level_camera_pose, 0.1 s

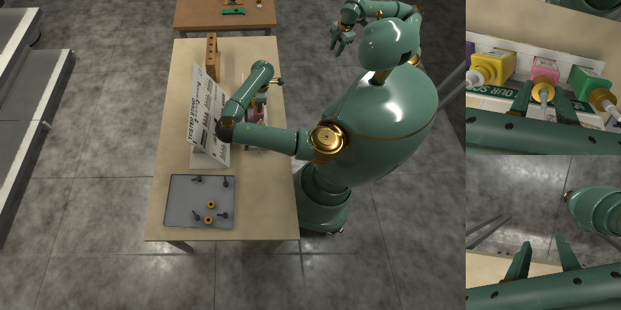R 462 849 983, 0 100 0, 41 0 -91, 40. L 91 921 721, 0 100 0, -1 0 -100, 35. Base. Camera 1071, -3 89 45, 100 3 0
R616712496500600500541500409040 L523730430500600500499500400035 B500500500

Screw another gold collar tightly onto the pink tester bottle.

L523730430500600500457500410032
